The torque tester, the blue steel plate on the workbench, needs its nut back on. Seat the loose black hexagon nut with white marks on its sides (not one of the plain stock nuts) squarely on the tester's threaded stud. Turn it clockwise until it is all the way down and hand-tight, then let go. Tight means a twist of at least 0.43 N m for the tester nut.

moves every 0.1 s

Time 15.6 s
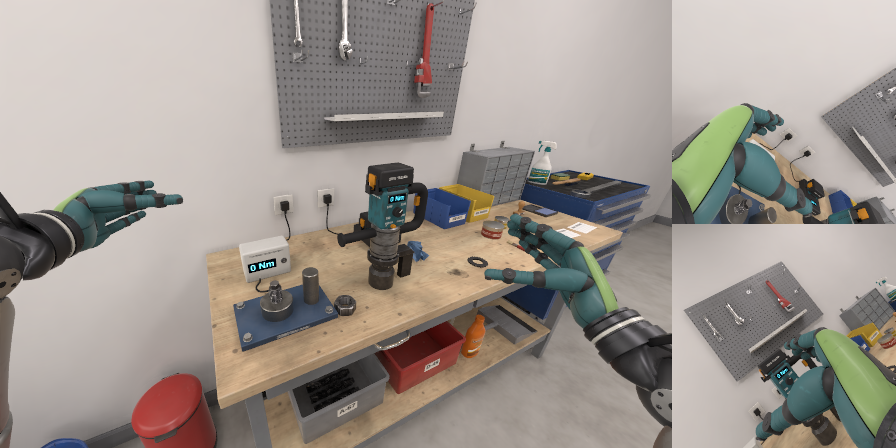C526 R565552341424496564560459569096t515488623i521606624m504606625r487607622l472604602e587635244 L428535354564507577577496436096t515512623i521394624m504394625r487393622l472396602e386610286

hold
Lm500502500
Li498500500m500519499r500511501l500502501
Li496500500m500544485r500542494l502524507
Li495500500m501555462r502563467l506554496
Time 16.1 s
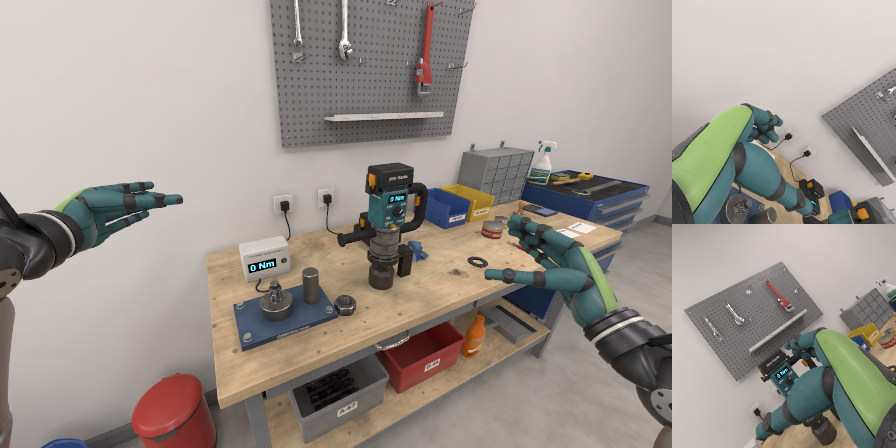C526 R565552341424496564560459569096t515488623i521606624m504606625r487607622l472604602e587635244 L428535354564507577577496436092t515512623i519394624m504416623r487410622l472402605e386610286

Lm502541456r503551448l507561468
Li498500500m502518469l505539455
Lm501504487l501511465
Lm500501494l500500486
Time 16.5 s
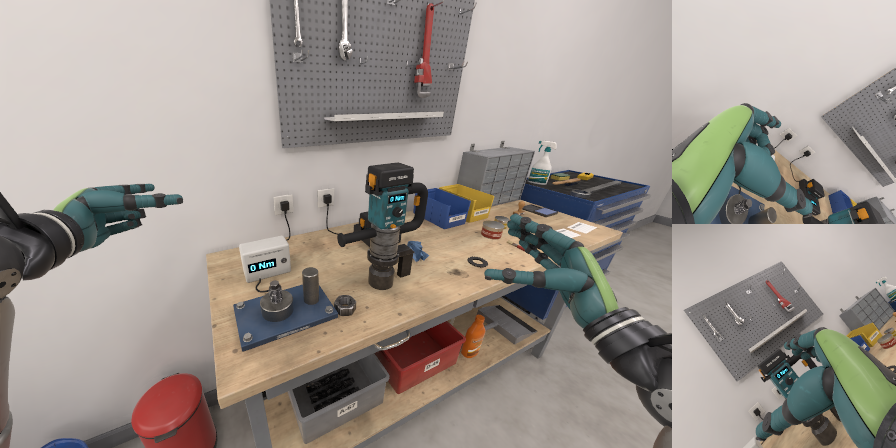C526 R565552341424496564560459569096t515488623i521606624m504606625r487607622l472604602e587635244 L428535354564507577577496436072t515512623i516395624m506456578r490461571l478462564e386610286

Li500501500m500500495r500499495l500499493
L506506504499501503500t500494501i500506501m500500497
L515516510497503507500t500489501i500509501
L524524515496506511500t500494501i500506501
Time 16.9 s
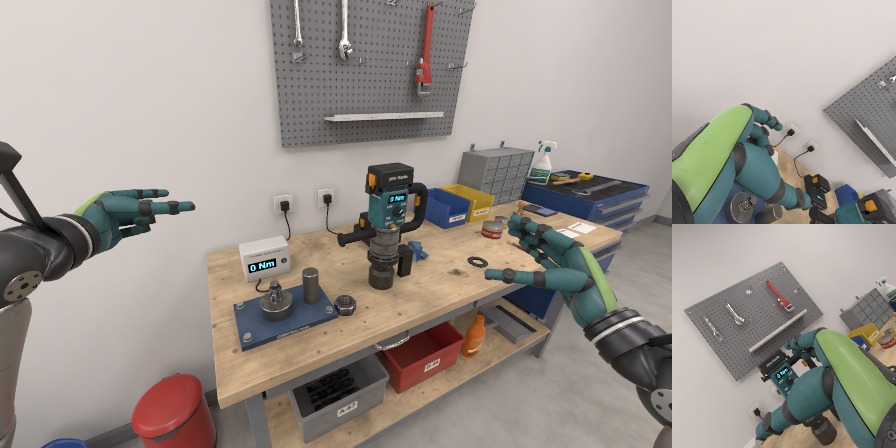C526 R565552341424496565560459569096t515488623i521606624m504606625r487607622l472604602e587635244 L431539356565512575576498435063t515506624i516401625m506456575r490460566l478461559e386610286

L529529519495507514500t500488502i500513502m500500498r500500498l501500499
L532532520495507515500t500497500i500503500m500500499r500500499l501500500
L534534521494508515500t500490501i500510501m500500499
L534534521494508515500t500482500i500518500m500500497r500500497l500499498e495486507
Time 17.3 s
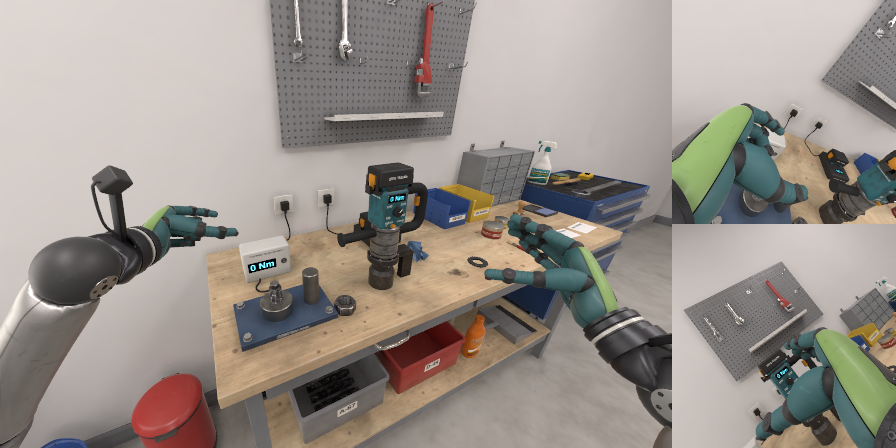C526 R565552341424496565560459569096t515488623i521606624m504606625r487607622l472604602e587635244 L445553365568532566567508426050t515498625i516410626m506456573r490460565l479461559e384608286

L534534521494508516500t500499500i499500500m500500501r500500501l500500501
L534533521495508515500t500508499i500490499l500500501
L534533521495508515500t500513499i500485499
L535533521494507516500
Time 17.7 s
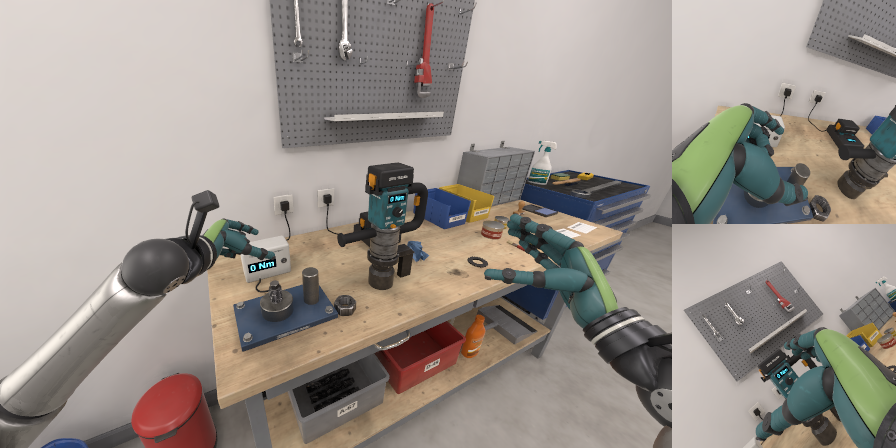C526 R565552341424496565560459569096t515488623i521606624m504606625r487607622l472604602e587635244 L460569374565553555555516418051t515498625i515408626m506456574r490460566l479461560e385603293

L535533522494507516500
L536534522494508515500
L536534521494508515500
L535534521495508515500
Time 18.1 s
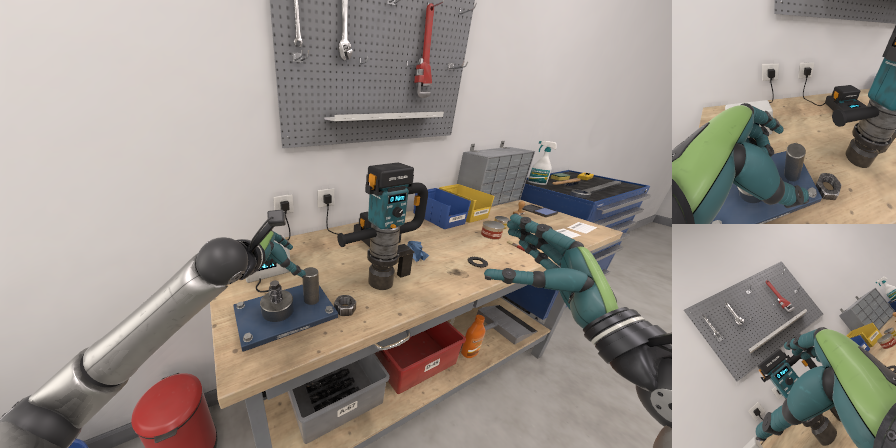C526 R565552341424496565560459569096t515488623i521606624m504606625r487607622l472604602e587635244 L476587384554574540539520410055t515501625i515406626m506456574r490460566l479461560e397604304

L535533521495508515500
L535534521495507515500
L535534520495507515500
L535534521494507516500
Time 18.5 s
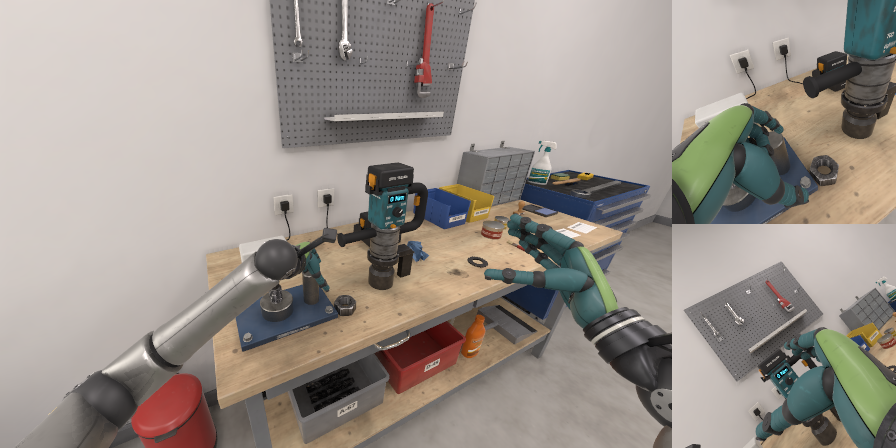C526 R565552341424496565560459569096t515488623i521606624m504606625r487607622l472604602e587635244 L491603393539588528524520405055t515501625i515406626m506456574r490460566l479461560e411605313

L534533521494507515500
L532534522495507514500
L526535524496507513500
L519531523497505511500
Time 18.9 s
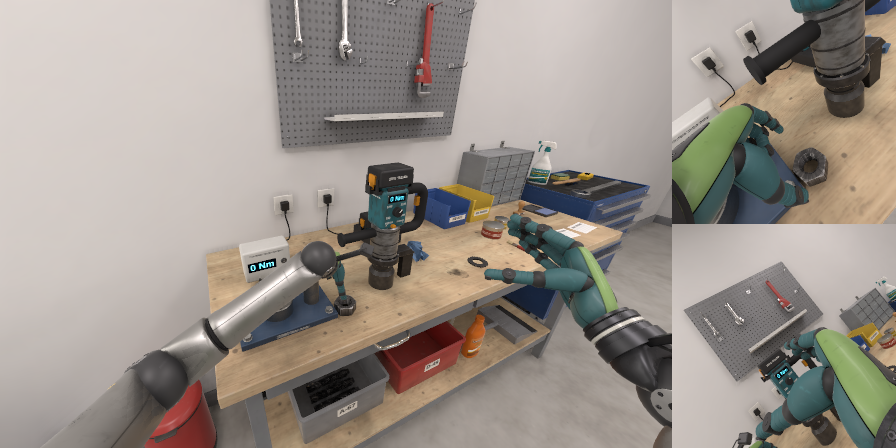C526 R565552341424496565560459569096t515488623i521606624m504606625r487607622l472604602e587635244 L503618403522596517510515402055t515501625i515406626m506456574r490460566l479461560e428603320

L512524519498504508500e520493508
L506515512499502504500
L502506505
L500501501500500500500
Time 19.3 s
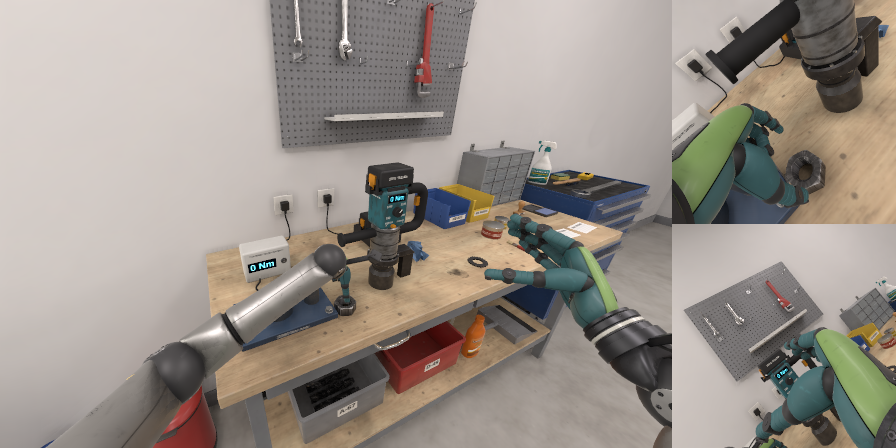C526 R565552341424496565560459569096t515488623i521606624m504606625r487607622l472604602e587635244 L505623407516598515506514401055t515501625i515406626m506456574r490460566l479461560e434601323

hold
hold
L499509500500499500500t500498500i500502500
L498523502500498500500t500488501i500511501m500500498r500500498l500500498
L498531503t500497500i500503500m501500500r500500499l500500499
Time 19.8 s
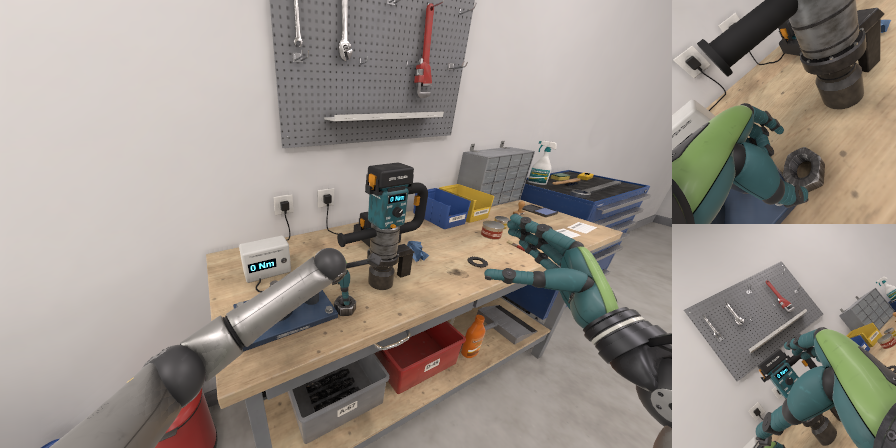C526 R565552341424496564560459569096t515488623i521606624m504606625r487607622l472604602e587635244 L505628407516598515508514401050t515498625i515409626m506456574r490460566l479461559e434603322

L499531502500499500500t500488500i500511500m500500498r500500498l500500499
L501526501t500506499i500494499m500500501r500500501l500500501
L501521501
L500514501
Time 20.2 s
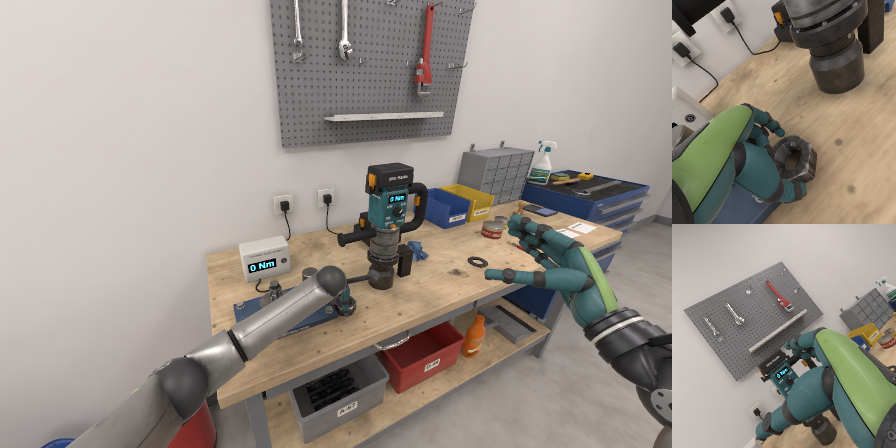C526 R565552341424496565560459569096t515488623i521606624m504606625r487607622l472604602e587635244 L505639408516598515508514401049t515496625i515409626m506456574r490460566l479461559e435607320

hold
L501501500t500501500
hold
Lt500499500i500501500
Lt500494500i500506500
Lt500488500i500512500
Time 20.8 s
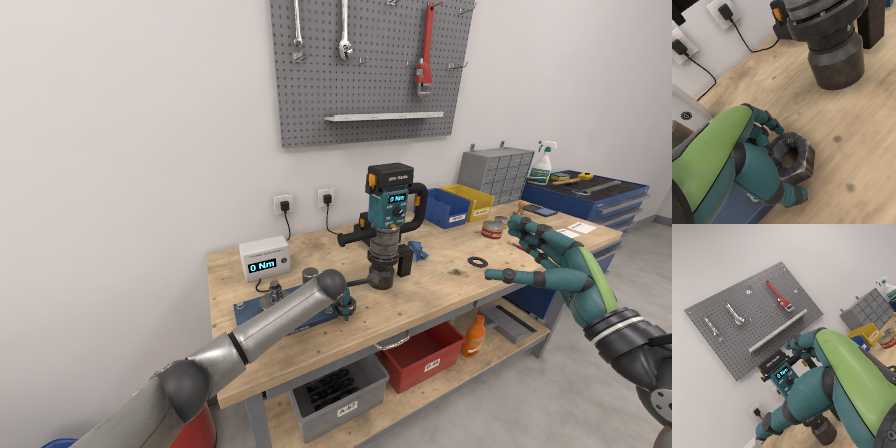C526 R565552341424496564560459569096t515488623i521606624m504606625r487607622l472604602e587635244 L505641408516598515508514401052t515499624i515408625m506456574r490460566l478461559e436608319

Lt500488500i500512500
Lt500489500i500512500
Lt500499500i500501500
Lt501487499i501512499m500500498r500500498l500500499
Lt502475497i502524496m500500497r500500497l501500497
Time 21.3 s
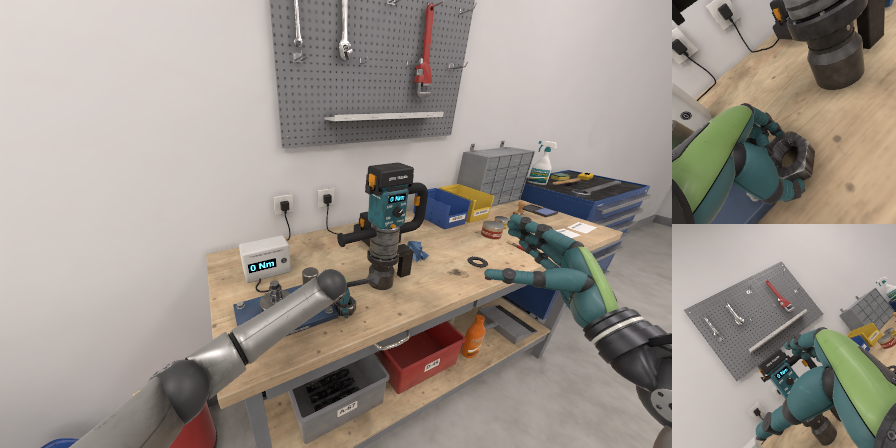C526 R565552341424496564560459569096t515488623i521606624m504606625r487607622l472604602e587635244 L505641408516598515508514401037t515490624i515419625m506456573r490460565l478461559e436608319

Lt502468494i503531493m500500497
Lm500500497r500500497l501499497
Lt503466493i504532492m500500497r500500497l501499498
Lm500500497l500500498
Lm500500497r500500497l500500498
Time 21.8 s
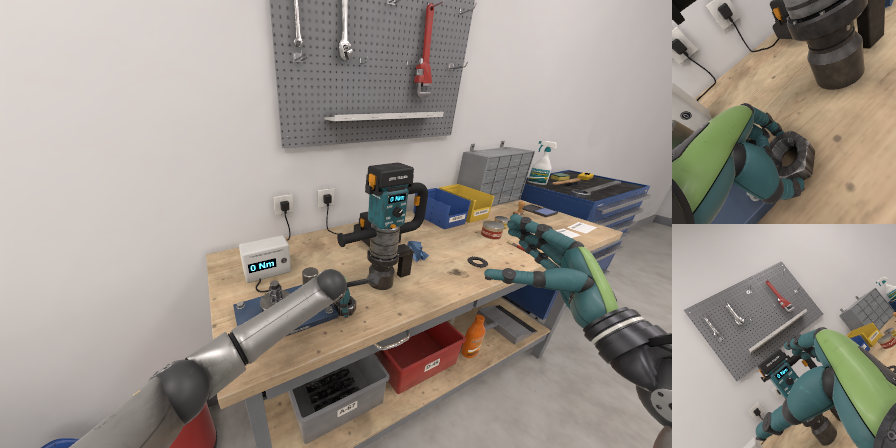C526 R565552341424496564560459569096t515488623i521606624m504606625r487607622l472604602e587635244 L505641408516598515508514401036t515489625i516420626m506456569r490460561l479460555e436608319

hold
L501490499500499500500m500500497r500499497l500499498
L502475496501497500500
L499461492501494499500m500500497l500499498e497489506
